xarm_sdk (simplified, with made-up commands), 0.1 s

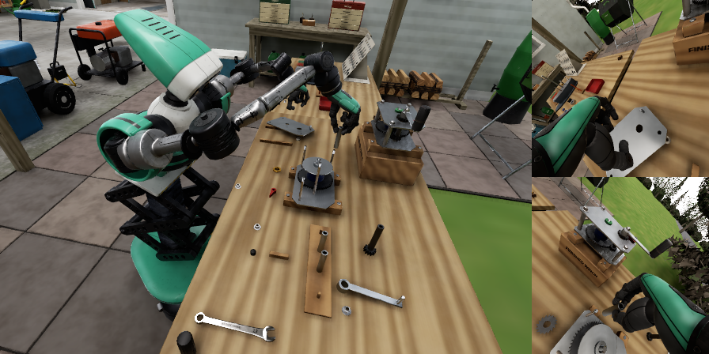R 636 98 1059, 0 0 -100, 94 34 0, 6, tips 15 36 124, 24 57 126, 6 58 125, -10 43 56, -22 42 51. L 432 382 969, 0 0 -100, -49 -87 0, 25, tips 17 -19 106, 16 -75 107, 6 -44 75, -10 -40 66, -22 -39 60. Base. Camera 662 -687 1447, -24 74 -62, 93 35 5
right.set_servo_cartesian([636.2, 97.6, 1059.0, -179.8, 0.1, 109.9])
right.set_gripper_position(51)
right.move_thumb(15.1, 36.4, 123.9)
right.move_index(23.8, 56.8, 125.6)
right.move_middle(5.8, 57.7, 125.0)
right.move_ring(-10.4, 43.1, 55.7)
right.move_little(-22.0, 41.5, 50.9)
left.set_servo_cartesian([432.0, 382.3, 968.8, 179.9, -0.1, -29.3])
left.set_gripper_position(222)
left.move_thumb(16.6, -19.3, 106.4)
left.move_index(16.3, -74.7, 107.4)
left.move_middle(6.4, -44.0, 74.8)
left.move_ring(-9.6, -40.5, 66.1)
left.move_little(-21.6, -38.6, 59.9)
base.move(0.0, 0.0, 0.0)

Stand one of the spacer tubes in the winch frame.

right.set_servo_cartesian([633.2, 111.0, 1053.5, -180.0, 0.1, 109.8])
right.set_gripper_position(0)
right.move_thumb(16.2, 50.1, 119.3)
right.move_index(21.9, 48.2, 122.5)
right.move_middle(5.5, 50.3, 121.6)
right.move_ring(-10.6, 43.5, 55.5)
right.move_little(-21.6, 41.5, 50.8)
left.set_servo_cartesian([432.1, 382.0, 968.9, 179.9, -0.1, -29.3])
left.set_gripper_position(220)
left.move_thumb(16.8, -19.5, 106.4)
left.move_index(16.0, -75.3, 107.6)
left.move_middle(6.4, -43.5, 74.5)
left.move_ring(-10.0, -40.4, 65.8)
left.move_little(-21.4, -38.6, 60.0)
base.move(0.1, 0.0, 0.0)
